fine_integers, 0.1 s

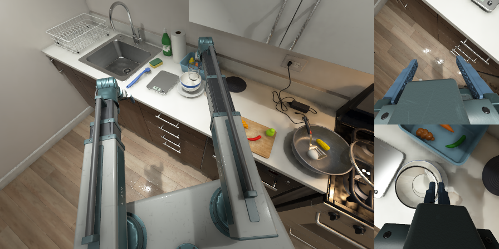R 861 -308 190, 41 -7 -91, -28 -96 -5, 6. L 674 169 192, 43 0 -90, 0 -100 0, 80. Camera 32 -17 857, 53 -13 -83, -24 -97 0
86111,-30817,19037,30245,-4584,6732,555,67361,16888,19193,30626,9,6920,8000

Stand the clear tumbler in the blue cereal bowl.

86870,-29055,19127,30403,-4274,6757,0,67331,16888,19204,30626,7,6921,8000
